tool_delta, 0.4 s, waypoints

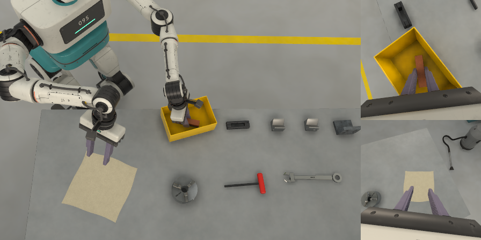R -179 1061 306, -18 92 -36, -89 0 46, 50. L 136 1281 532, 27 96 -5, -19 1 -98, 25. Camera 1306, 8 92 38, 100 -8 0

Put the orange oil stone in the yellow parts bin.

R500500499 L499500502500500500515
